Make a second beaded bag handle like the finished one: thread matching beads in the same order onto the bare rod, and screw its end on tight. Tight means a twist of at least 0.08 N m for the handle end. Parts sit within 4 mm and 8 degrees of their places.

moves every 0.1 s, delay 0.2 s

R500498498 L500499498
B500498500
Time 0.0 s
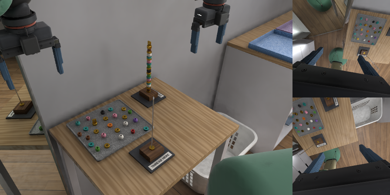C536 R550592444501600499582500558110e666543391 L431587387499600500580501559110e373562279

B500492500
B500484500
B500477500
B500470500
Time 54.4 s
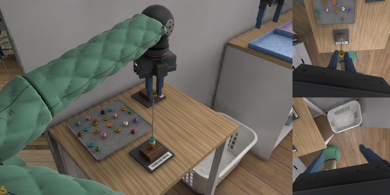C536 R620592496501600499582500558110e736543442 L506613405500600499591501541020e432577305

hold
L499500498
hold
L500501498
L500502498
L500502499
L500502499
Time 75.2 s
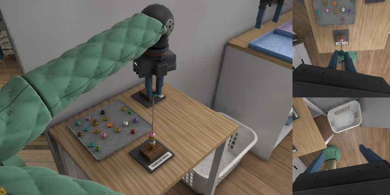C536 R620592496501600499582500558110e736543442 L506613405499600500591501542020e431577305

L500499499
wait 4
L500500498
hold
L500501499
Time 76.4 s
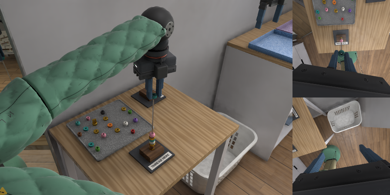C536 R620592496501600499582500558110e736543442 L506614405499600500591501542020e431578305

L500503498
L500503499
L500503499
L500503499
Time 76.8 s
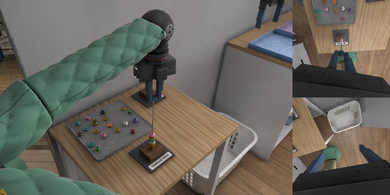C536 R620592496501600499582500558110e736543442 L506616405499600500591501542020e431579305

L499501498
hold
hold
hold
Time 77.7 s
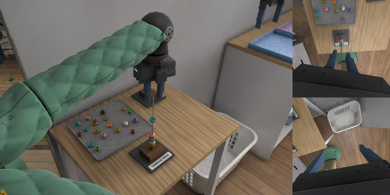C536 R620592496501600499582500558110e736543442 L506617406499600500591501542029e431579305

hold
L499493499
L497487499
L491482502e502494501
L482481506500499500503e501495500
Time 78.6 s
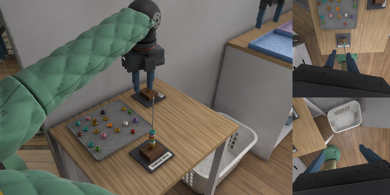C536 R620592496501600499582500558110e736543442 L491612410500600499589501545030e431579302

L463526505500496501500
L465529503501496501500
L468531502501497501500
L470534500500496500497
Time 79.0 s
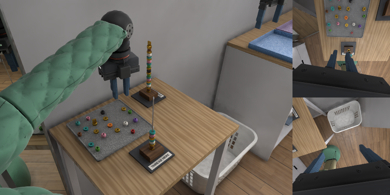C536 R620592496500600499582500558110e736543442 L477622413499600499587501549026e428586298

L473537499500496500497e496518494
L476538498501496500500e496517493
L478538497501496501497e497518494
L480540496500496501500e497519495
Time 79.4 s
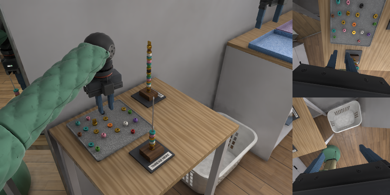C536 R620592496501600499582500558110e736543442 L465638414500600500584500554026e427594293

L483540495500496500500e497519495
L487541494500496500500e497518495
L492538493501497500500e498517495
L496531494501497500500
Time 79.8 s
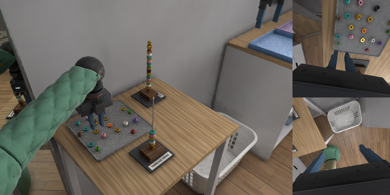C536 R620592496500600499582500558110e736542443 L457656412499600499581501559022e425601289

L498523495500496500500
L500518497500497501500
L501512497
L501506498
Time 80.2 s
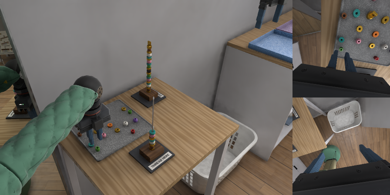C536 R620592496501600499582500558110e736543442 L456668410499600499578501563022e425606287

hold
L501500499
hold
hold
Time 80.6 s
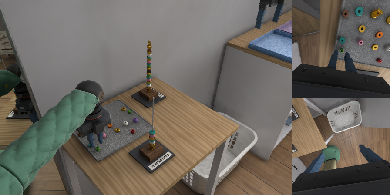C536 R620592496501600499582500558110e736543442 L456670410499600500577501563022e425607287

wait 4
L500498500
hold
hold
hold
L501503499
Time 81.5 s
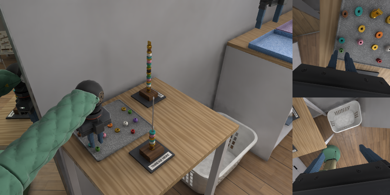C536 R620592496501600499582500558110e736543442 L456670410499600500577501563022e425607287

L501508499
L501512500
L500513500
L500510499
L500506498e500501504
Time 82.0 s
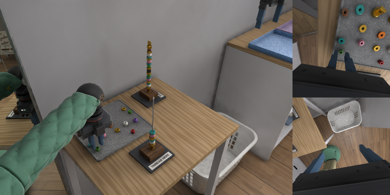C536 R620592496501600499582500558110e736543442 L456674410499600500578501563022e425609288

hold
L501499499
hold
L500499500500499500497
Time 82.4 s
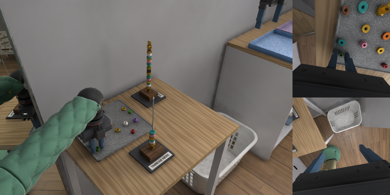C536 R620592496501600499582500558110e736543442 L456677410499600500577501563022e425609288

hold
hold
L500498499500500500497
hold
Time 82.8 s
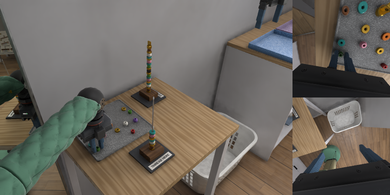C536 R620592496501600499582500558110e736543442 L456677410499600499577501564019e425609288

L500498499500500500497
hold
L501499499
hold
L500499499
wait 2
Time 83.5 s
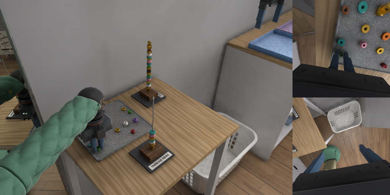C536 R620592496501600499582500558110e736543442 L456677410499600499577501564015e425609288

hold
L501493499
L501486499
L502477499501501500500
L503469498
L507461498500502500500e501486504
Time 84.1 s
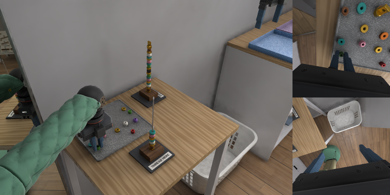C536 R620592496501600499582500558110e736543442 L456673410499600499577501564015e425607288

L510455498500504500500e502482506
L513453498499504500500e502482507
L516454498499504499500e502484508
L519453498500504499500e502483510
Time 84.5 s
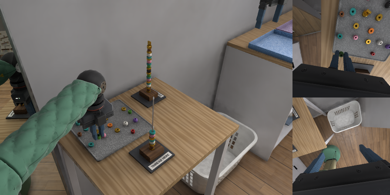C536 R620592496501600499582500558110e736543442 L460654410499600500580501560015e426600288

L521455497500504500500e502483510
L524457497500504500500e503482512
L526458498500504500500
L528459498500504500500
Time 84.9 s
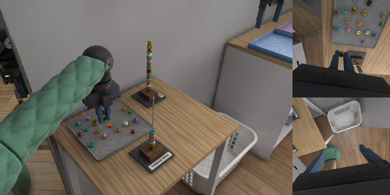C536 R620592496501600499582500558110e736543442 L468637409499600500583501555015e427592290

L530459497500504500500
L531463496500504500500
L533465496500504500500e506480517
L536470496500504499500e507480518
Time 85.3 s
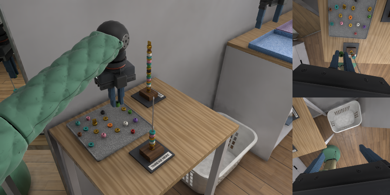C536 R620592496501600499582500558110e736543442 L481619408499600500586501550015e429584296

L539474496500504499500e506482520
L536484495500505500500e505488520
L531495496500504500500e504493518
L522506497500503499500
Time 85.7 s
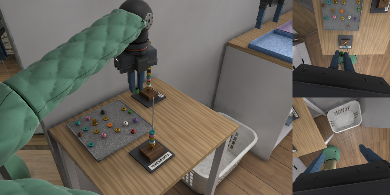C536 R620592496500600499582500558110e736542442 L499607407499600500590501544015e431576302

L513510497
L505510497
L502506498
L501502499
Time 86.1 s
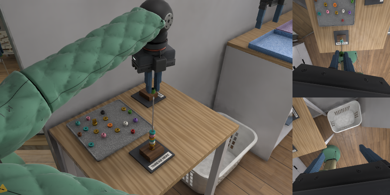C536 R620592496501600499582500558110e736543442 L505610406499600500591501541015e432576305

L500500499
hold
hold
hold
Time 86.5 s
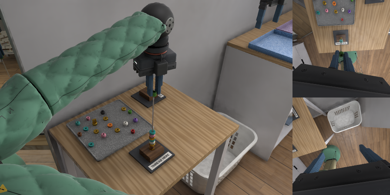C536 R620592496500600499582500558110e736543442 L506612406499600500591501541015e432577305

hold
L500499498
L500500497
L500501498
L500501498
L500502498
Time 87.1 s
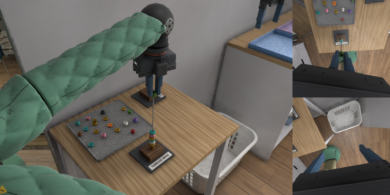C536 R620592496501600499582500558110e736543442 L505612406499600500591501541015e431577305

L500503499
L500503499
L500503498
L500503498
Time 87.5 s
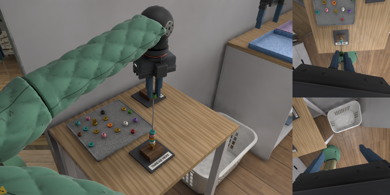C536 R620592496501600499582500558110e736543442 L506614406499600500591501541015e431578305

L500503499
L499503499
L499503499
L500503498
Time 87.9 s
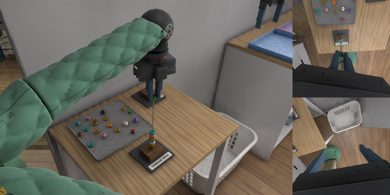C536 R620592496501600499582500558110e736543442 L505616406499600500591501541015e431579305

L500503498
hold
L500500499
hold
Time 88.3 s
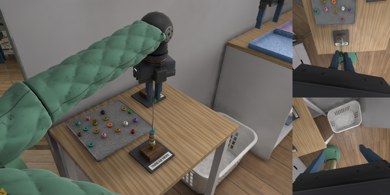C536 R620592496501600499582500558110e736543442 L505617406499600500591501541015e431579305

hold
hold
L500499498500500500510
hold
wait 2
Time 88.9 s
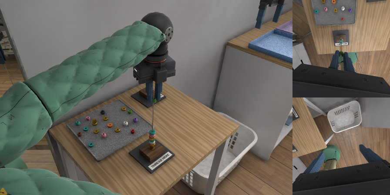C536 R620592496501600499582500558110e736543442 L506617406499600500591501541025e431579305

hold
hold
L499493499
L498488500
L493483505
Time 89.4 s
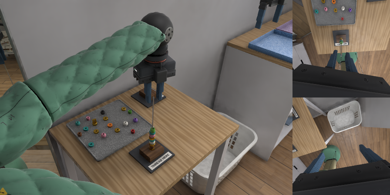C536 R620592496501600499582500558110e736543442 L505617406499600500591501541025e431579305

L486481512e503493507
L479489519e502497509
L473500525e501505513
L469511528e499511515
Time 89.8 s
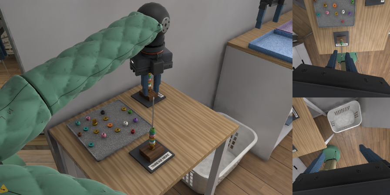C536 R620592496501600499582500558110e736542442 L501610410499600500591501541025e432576307

L470516527500500501504e499513515
L471520526e499514515
L472524525e498516515
L473525524501500500500e498515515
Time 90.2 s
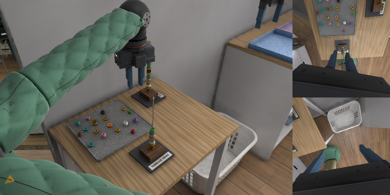C536 R620592496501600499582500558110e736543442 L487618424499600499591501541029e432581312

L473529524e499516515
L475530522
L476531522501500501503
L478531521
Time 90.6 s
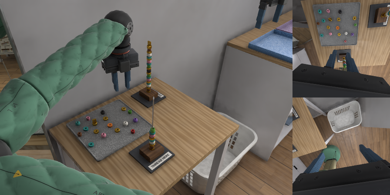C536 R620592496501600499582500558110e736543442 L477628434500600499591501541029e431587317

L479533519
L481534518e501517517
L482535517500500500503e501516516
L484535515500500500503e501518515
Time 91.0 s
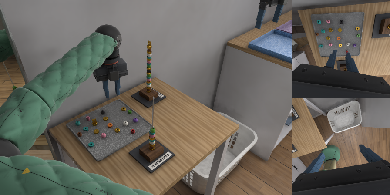C536 R620592496501600499582500558110e736543442 L467643444499600500591501541029e431594323

L485536512501500500497e501519514
L488535509
L491529507
L496523504
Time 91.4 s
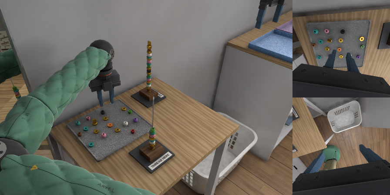C536 R620592496500600499582500558110e736542442 L460659450500600499591500541029e431601327

L498518501
L498511500
L499506499500500500503
hold
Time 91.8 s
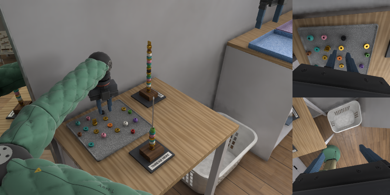C536 R620592496500600499582500558110e737543442 L459669452500600500591501541029e431606328

L500500499
L500499499500500500497
hold
hold
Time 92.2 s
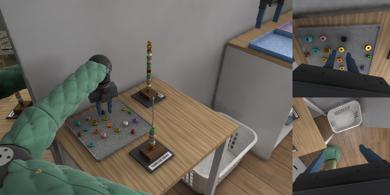C536 R620592496501600499582500558110e737543442 L459670452500600500591501541032e431606328

hold
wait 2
L499504499
L499509499500500500503
L500514499e502506507
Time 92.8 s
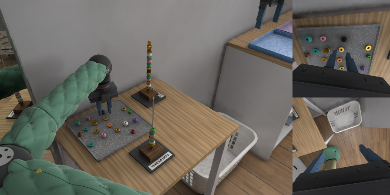C536 R620592496500600499582500558110e736543442 L459671452500600499591501541029e431607328

L500514499
L500510499
L500505499501500500497
L500502499
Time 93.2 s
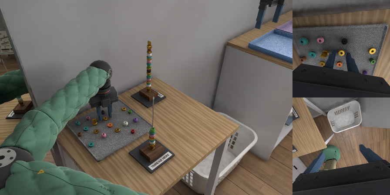C536 R620592496501600499582500558110e736543442 L458677452500600499591501541032e431609329

hold
hold
L500499499500500500497
hold
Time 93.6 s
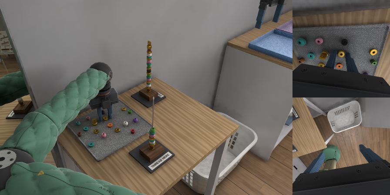C536 R620592496501600499582500558110e736543442 L458678453500600500591500541029e431609329

L500498499500500500497
hold
L500498499500500500497
hold
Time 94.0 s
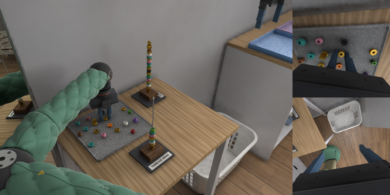C536 R620592496501600499582500558110e736543442 L458678453500600500591501541020e431609329

L500499498500500500497
hold
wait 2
L500493499
L500486499
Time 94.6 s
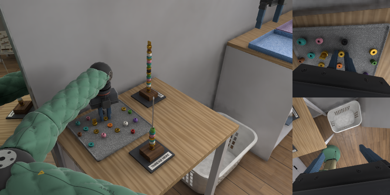C536 R620592496501600499582500558110e736543442 L459678452500600499591501541020e431609329

L502477497
L504469495
L506460493e501483499
L509454490e501479497
